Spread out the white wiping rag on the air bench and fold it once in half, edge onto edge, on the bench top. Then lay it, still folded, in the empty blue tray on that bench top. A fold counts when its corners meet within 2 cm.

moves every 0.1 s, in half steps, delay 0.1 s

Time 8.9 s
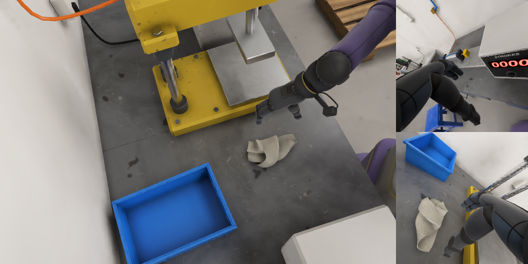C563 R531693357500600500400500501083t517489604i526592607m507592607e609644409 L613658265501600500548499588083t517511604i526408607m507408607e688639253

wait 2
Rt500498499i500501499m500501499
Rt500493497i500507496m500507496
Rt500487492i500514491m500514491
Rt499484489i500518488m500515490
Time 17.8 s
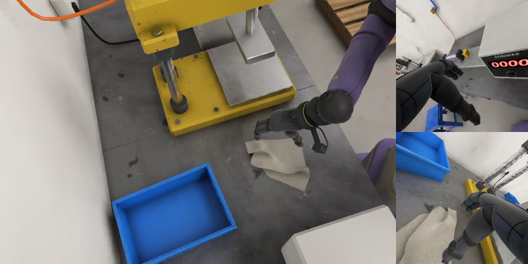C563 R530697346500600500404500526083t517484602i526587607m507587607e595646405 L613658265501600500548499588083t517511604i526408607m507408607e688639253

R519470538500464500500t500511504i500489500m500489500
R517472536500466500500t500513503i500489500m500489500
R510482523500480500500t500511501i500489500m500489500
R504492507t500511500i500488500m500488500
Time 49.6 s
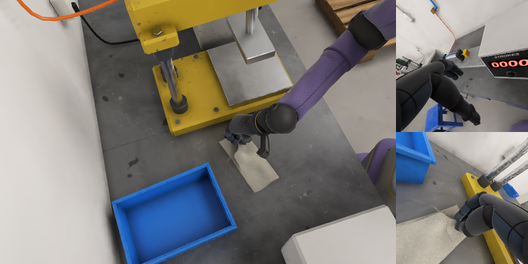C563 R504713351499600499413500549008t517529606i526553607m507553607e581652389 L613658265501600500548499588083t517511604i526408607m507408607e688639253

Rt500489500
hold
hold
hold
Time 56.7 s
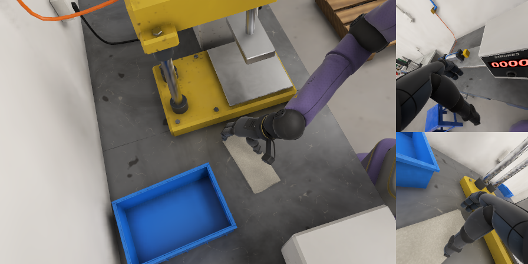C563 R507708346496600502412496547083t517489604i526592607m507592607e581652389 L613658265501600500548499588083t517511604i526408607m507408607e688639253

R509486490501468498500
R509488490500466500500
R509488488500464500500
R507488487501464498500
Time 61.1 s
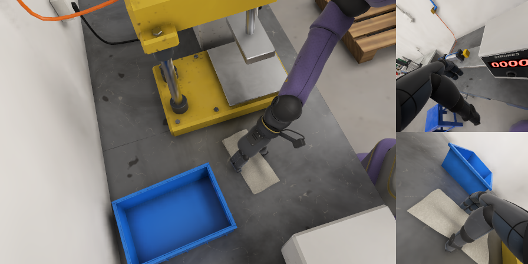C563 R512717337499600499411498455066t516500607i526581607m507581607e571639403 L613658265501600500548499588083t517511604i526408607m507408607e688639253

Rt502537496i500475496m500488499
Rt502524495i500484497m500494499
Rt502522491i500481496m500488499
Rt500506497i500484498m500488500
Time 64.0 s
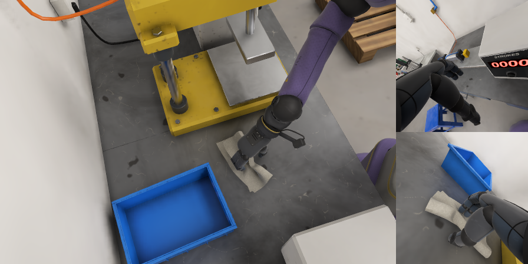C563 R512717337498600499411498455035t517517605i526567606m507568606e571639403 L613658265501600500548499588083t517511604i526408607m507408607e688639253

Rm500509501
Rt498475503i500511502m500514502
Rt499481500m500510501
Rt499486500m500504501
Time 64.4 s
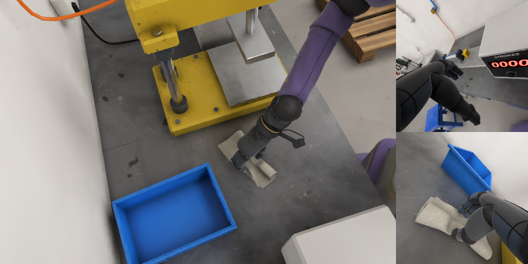C563 R512717337498600499411498455046t517511606i526572606m507572606e571639403 L613658265501600500548499588083t517511604i526408607m507408607e688639253

Rm500500501
Rt500496500m500499500
Rt501499500m500499500
Rt501501500
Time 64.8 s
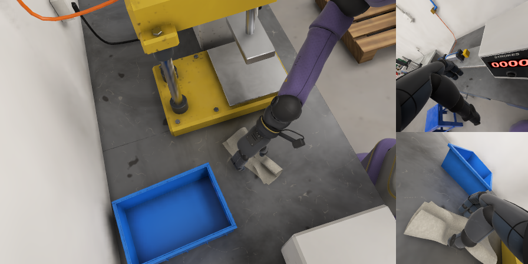C563 R512717337499600499411498455056t516501605i526573607m507573607e571639403 L613658265501600500548499588083t517511604i526408607m507408607e688639253

Rt501502500
Rt501503500
Rt501505500i500497500m500497500
Rt501506500
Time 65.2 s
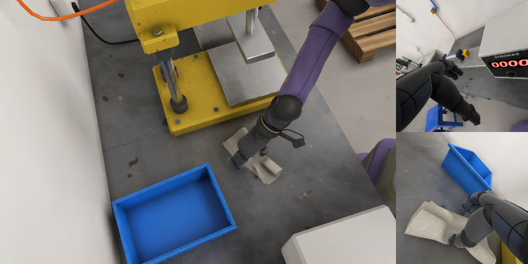C563 R512717337499600499411499455054t516503605i526572607m507572607e571639403 L613658265501600500548499588083t517511604i526408607m507408607e688639253

Rt500507500i500497500m500497500
Rt500507501
Rt501508500i500496499m500498499
Rt502523497i500485496m500492498
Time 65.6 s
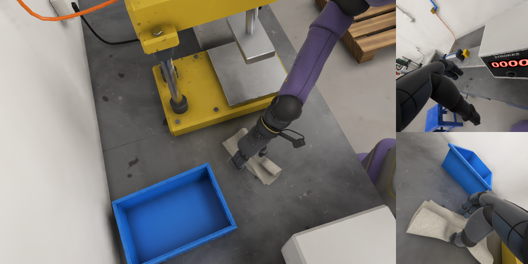C563 R512717337499600499411499455046t516507605i526569606m507569606e571639403 L613658265501600500548499588083t517511604i526408607m507408607e688639253

Rt503536491i500476492m500487497
Rt504538487i500474490m500485496
Rt502523492i500481494m500490499
Rt500507498i500489497
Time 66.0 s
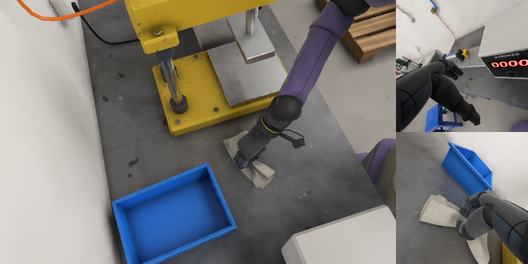C563 R512717337499600499411498455001t518536600i526552603m507552603e571639403 L613658265501600500548499588083t517511604i526408607m507408607e688639253

Rt500502501i500492500m500498502
Rt499497502i500496500m500499501
Rt499497502i500497500m500500501
Rt499493502i500503501m500505501
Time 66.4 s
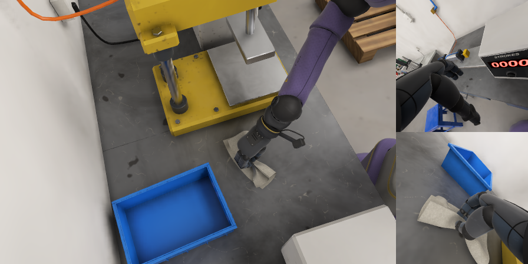C563 R512717337498600499411498455003t518532603i526551605m507551605e571639403 L613658265501600500548499588083t517511604i526408607m507408607e688639253

Rt499488502i500510502m500510502
Rt499486503i500512502m500512502
Rt499486502i500510501m500510501
Rt500487502i500508501m500507501
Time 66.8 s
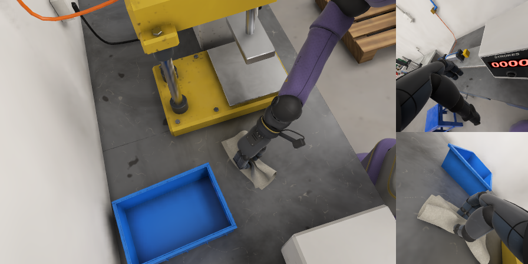C563 R512717336498600498411498455023t517523605i526562606m507562606e571639403 L613658265501600500548499588083t517511604i526408607m507408607e688639253

Rt500489501i500503500m500502500
Rt500491501i500499500
Rt500504500
Rt501518497i500491498m500495499
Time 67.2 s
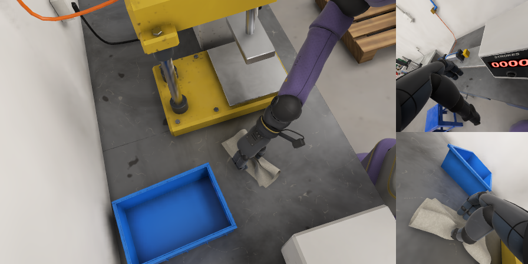C563 R512716336499600499411498455032t516516606i526564607m507564607e571639403 L613658265501600500548499588083t517511604i526408607m507408607e688639253

Rt500506500i500495500m500495500
R503504503499500502500t500503500i500496500m500496500
R502502501499500504500t500500501i500496501m500496501
Ri500496500m500496500
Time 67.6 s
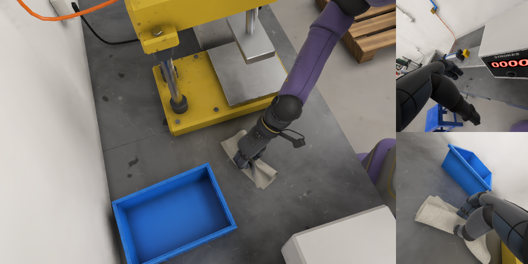C563 R512717337498600498411497455017t516525605i526558606m507558606e571639403 L613658265501600500548499588083t517511604i526408607m507408607e688639253

R503504503t500502500i500495500m500495500
Rt500503500i500495500m500495500
Rt500504500i500496500m500496500
hold
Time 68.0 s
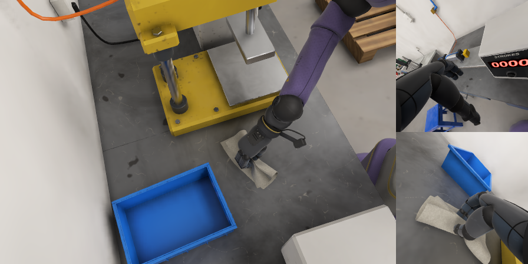C563 R512717337497600498411497455009t516528605i526552606m507552606e572639403 L613658265501600500548499588083t517511604i526408607m507408607e688639253

Rt502511497i500492497m500496499
Rt503524490i500483491m500490496
Rt504528485i500479488m500488495
Rt503523489i500483491m500491496
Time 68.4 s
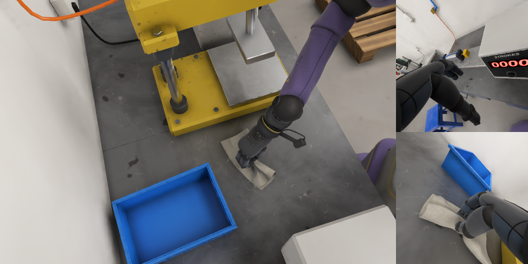C563 R512717337497600498411497455001t517532604i526549606m507549606e572639403 L613658265501600500548499588083t517511604i526408607m507408607e688639253

Rt503519492i500486493m500493497
Rt502516494i500488495m500494498
Rt502511496i500490496m500495498
Rt501508498i500493497m500496499
Rt501505499i500495498m500497499
R501494502t501503500i500496499m500498500
R503478503t501502500i500497499
R502460501t500501500e487478517
R502452501i500498499
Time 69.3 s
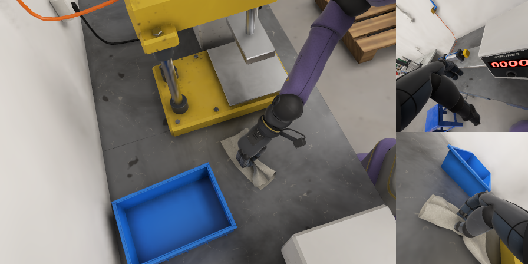C563 R512714337497600498411497455002t517531605i526549607m507549607e571637405 L613659265501600500548499588083t517511604i526408607m507408607e688639253

R502462501
R502480501t500501500m500499500
hold
Ri500499500
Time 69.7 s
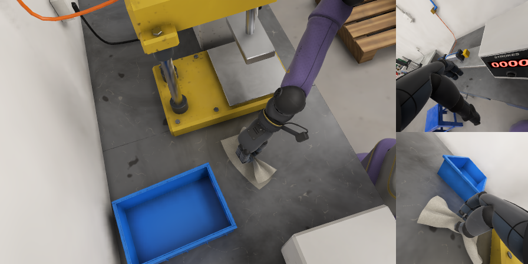C563 R512708337497600498411497455003t516530606i526548606m507548606e570635407 L613658265501600500548499588083t517511604i526408607m507408607e688639253

hold
hold
Ri500498500
hold
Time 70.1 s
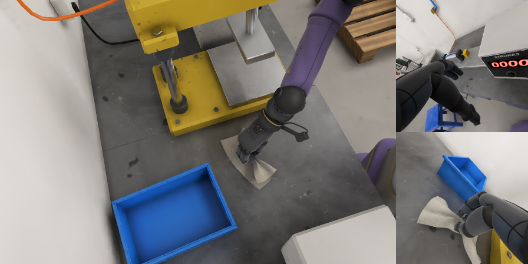C563 R512708337497600498411497455003t516530606i526548607m507548607e570635407 L613658265501600500548499588083t517511604i526408607m507408607e688639253

R502484499500504500500
R503462497501514498500m500499499
R503450497501520498500
R503446497501520498500
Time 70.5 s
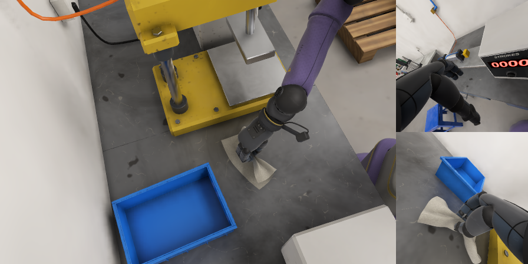C563 R512703336498600499408498461003t516530606i526548607m507548607e570635408 L613658265501600500548499588083t517511604i526408607m507408607e688639253

R501448496501520498500
R501448496501520498500
R503460497502516499500
R502480499
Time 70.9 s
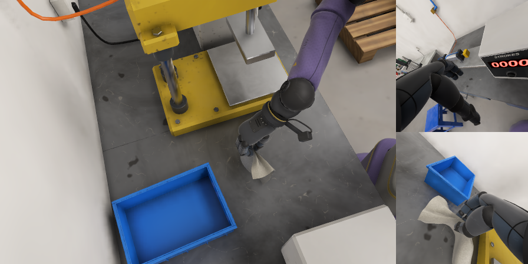C563 R512693335499600499403499475003t516530606i526548607m507548607e570635407 L613658265501600500548499588083t517511604i526408607m507408607e688639253

hold
hold
hold
hold
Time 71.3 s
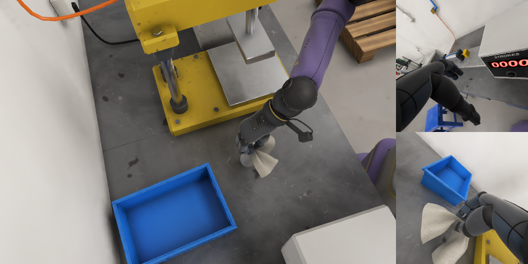C563 R512692335500600500403500477003t516530606i526548607m507548607e570635407 L613658265501600500548499588083t517511604i526408607m507408607e688639253

hold
hold
hold
hold
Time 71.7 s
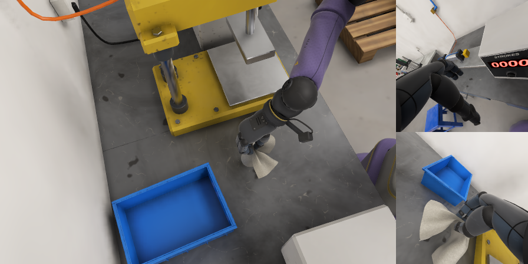C563 R512692335500600500403500477003t516530606i526548607m507548607e570635407 L613658265501600500548499588083t517511604i526408607m507408607e688639253

hold
hold
hold
hold
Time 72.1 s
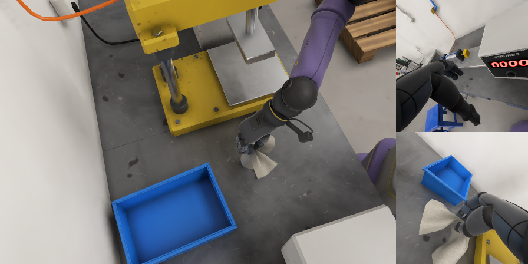C563 R512692335500600500403500477003t516530606i526548607m507548607e570635407 L613658265501600500548499588083t517511604i526408607m507408607e688639253

hold
hold
hold
hold
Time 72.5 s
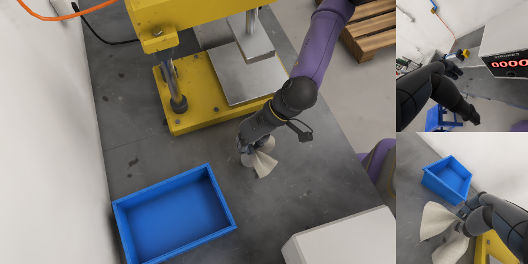C563 R512692335500600500403500477003t516530606i526548607m507548607e570635407 L613658265501600500548499588083t517511604i526408607m507408607e688639253

hold
hold
hold
hold
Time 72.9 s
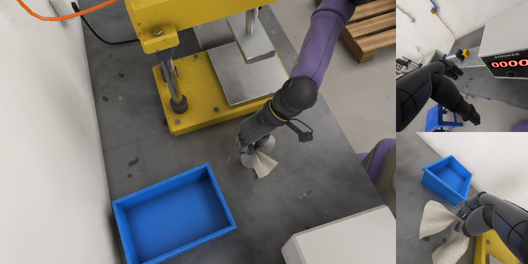C563 R512692335500600500403500477003t516530606i526548607m507548607e570635407 L613658265501600500548499588083t517511604i526408607m507408607e688639253

hold
hold
hold
hold
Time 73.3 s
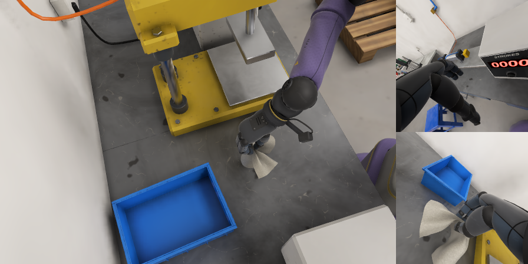C563 R512692335500600500403500477003t516530606i526548607m507548607e570635407 L613658265501600500548499588083t517511604i526408607m507408607e688639253

hold
hold
hold
hold
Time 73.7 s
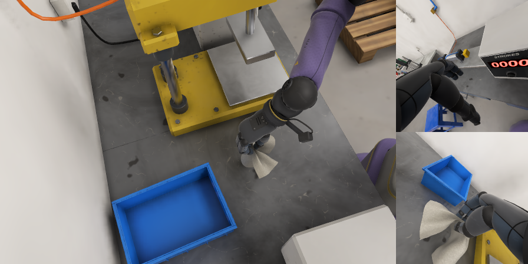C563 R512692335500600500403500477003t516530606i526548607m507548607e570635407 L613658265501600500548499588083t517511604i526408607m507408607e688639253

hold
hold
hold
hold
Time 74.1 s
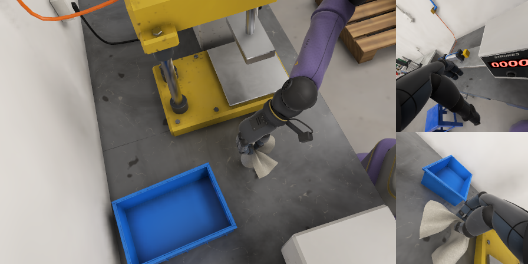C563 R512692335500600500403500477003t516530606i526548607m507548607e570635407 L613658265501600500548499588083t517511604i526408607m507408607e688639253

R515504498
R530510496
R536512495
R536514497
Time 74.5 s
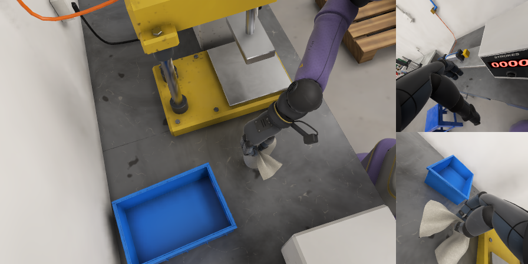C563 R517694334500600500403500477003t516530606i526548607m507548607e573637407 L613658265501600500548499588083t517511604i526408607m507408607e688639253

R535514495
R535514495498500499500e515508500
R535512495
R532512496
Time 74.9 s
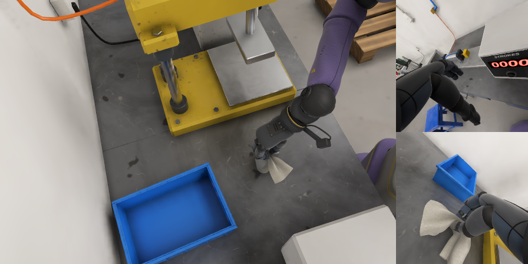C563 R524698333500600500403500477003t516530606i526548607m507548607e578639407 L613659265501600500548499588083t517511604i526408607m507408607e688639253

R519506497
R508500500
hold
hold
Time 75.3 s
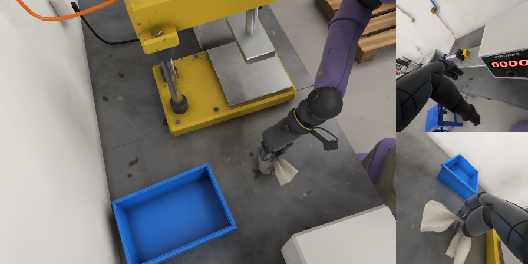C563 R526699333500600500403500477003t516530606i526548607m507548607e579640407 L613658265501600500548499588083t517511604i526408607m507408607e688639253

hold
R502496501
hold
hold
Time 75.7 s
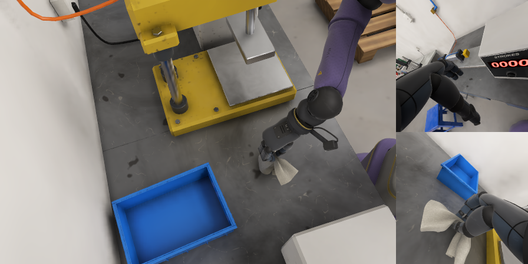C563 R526699333500600500403500477003t516530606i526548607m507548607e579640407 L613658265501600500548499588083t517511604i526408607m507408607e688639253

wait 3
R520500503
R536502503
R545504503
R545504503
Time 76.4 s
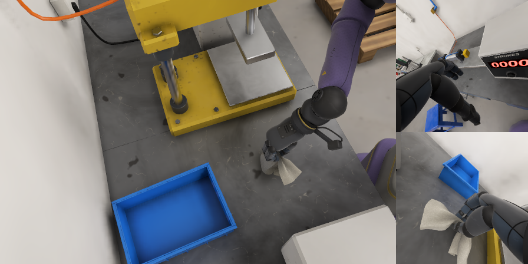C563 R531699333500600499403500477003t516530606i526548607m507548607e583641408 L613658265501600500548499588083t517511604i526408607m507408607e688639253

R542502505
R542502505502500501500
R543504503
R541504502
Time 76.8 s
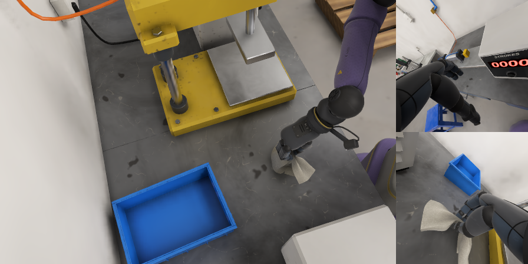C563 R540701334500600500403500477003t516530606i526548607m507548607e590642409 L613658265501600500548499588083t517511604i526408607m507408607e688639253

R526500503
hold
R502498501
Re491498502
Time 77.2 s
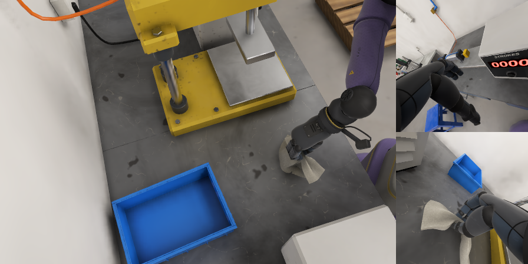C563 R544701334500600500403500477003t516530606i526548607m507548607e592642410 L613658265501600500548499588083t517511604i526408607m507408607e688639253

hold
hold
hold
hold
R514502510
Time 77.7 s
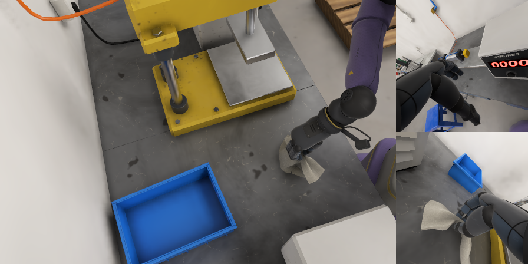C563 R544701334500600500403500477003t516530606i526548607m507548607e591642410 L613658265501600500548499588083t517511604i526408607m507408607e688639253

R526508519
R531512523
R530512520498500499500
R530512520
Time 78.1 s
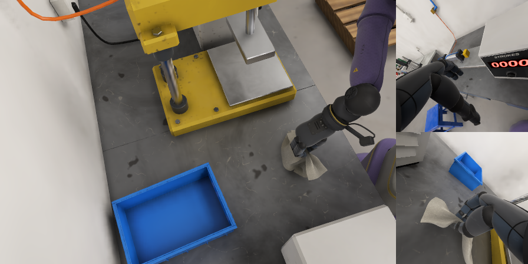C563 R549703337500600500403500477003t516530606i526548607m507548607e597640413 L613658265501600500548499588083t517511604i526408607m507408607e688639253

R528510520
R519506513
hold
hold
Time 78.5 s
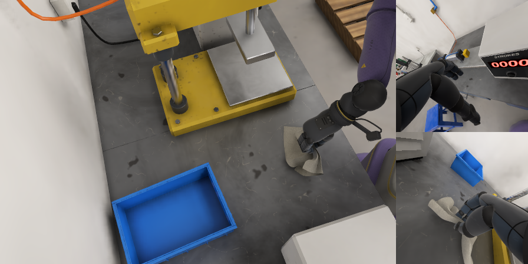C563 R553706341500600500403500477003t516530606i526548607m507548607e600639415 L613658265501600500548499588083t517511604i526408607m507408607e688639253

hold
hold
hold
hold
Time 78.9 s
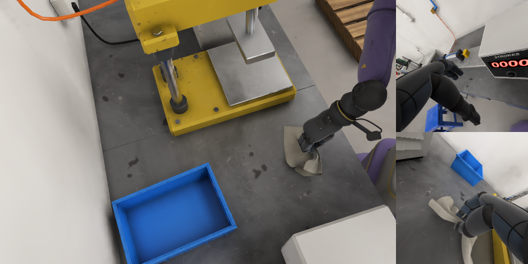C563 R553706340500600500403500477003t516530606i526548607m507548607e600639415 L613658265501600500548499588083t517511604i526408607m507408607e688639253

hold
hold
hold
hold
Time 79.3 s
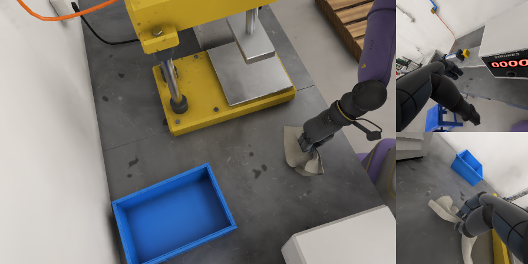C563 R553706340500600500403500477003t516530606i526548607m507548607e600639415 L613658265501600500548499588083t517511604i526408607m507408607e688639253

R503508505
R504518509
R503524511
R503524511
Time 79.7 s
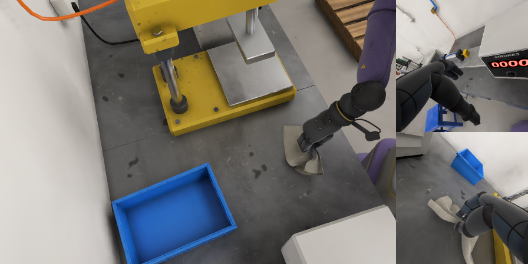C563 R553709342500600500403500477003t516530606i526548607m507548607e601639414 L613658265501600500548499588083t517511604i526408607m507408607e688639253

R504522509
R504520509e499502498
R502512507
hold
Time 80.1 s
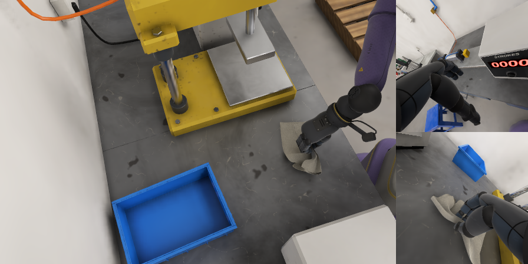C563 R553714344500600500403500477003t516530606i526548607m507548607e602640414 L613659265501600500548499588083t517511604i526408607m507408607e688639253

hold
R502498501
hold
hold
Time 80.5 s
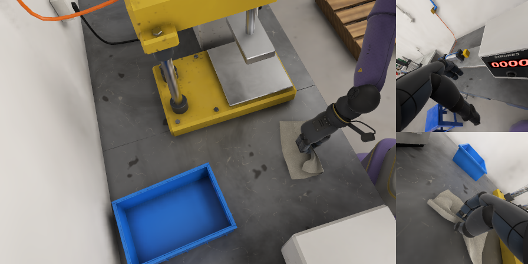C563 R553714344500600500403500477003t516530606i526548607m507548607e602640414 L613658265501600500548499588083t517511604i526408607m507408607e688639253

hold
Rt501501500i500499500
Rt501495500i500507500m500507500
Rt500487500i500516500m500516500
Rt500484500i500519500m500516500
Rm500513500
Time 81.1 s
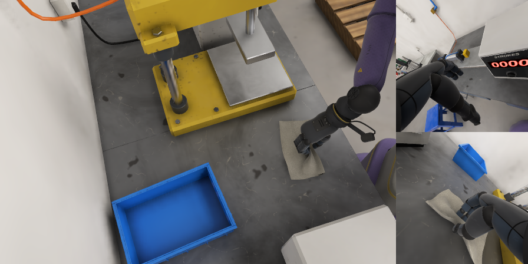C563 R553714344500600500403500477026t517519606i526561607m507561607e602640414 L613658265501600500548499588083t517511604i526408607m507408607e688639253

hold
hold
hold
hold
Rt500499500
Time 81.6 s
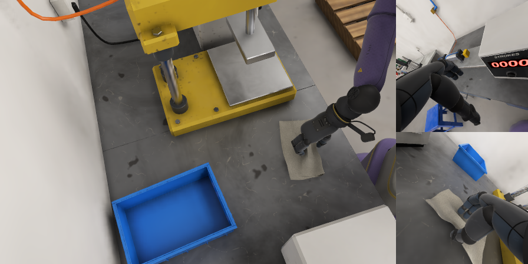C563 R553714344500600500403500477039t517513606i526568607m507568607e602640414 L613658265501600500548499588083t517511604i526408607m507408607e688639253

R502488501
R502468501
R501450502
R501444502
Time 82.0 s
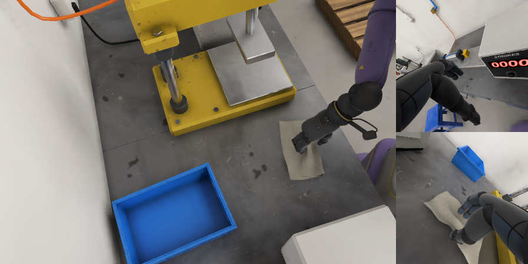C563 R553708344500600499403500477040t516513606i526568607m507568607e601638416 L613658265501600500548499588083t517511604i526408607m507408607e688639253

R499444510502504501500
R489444526502512501500e496474522
R483446541500520500500e500470525
R478450552500524500500
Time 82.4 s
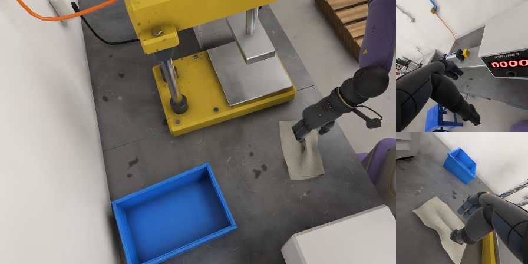C563 R551696349500600500401500485040t516513606i526568607m507568607e601632421 L613658265501600500548499588083t517511604i526408607m507408607e688639253

R481462549500520500500
R491478527
R500492508500504500500
hold
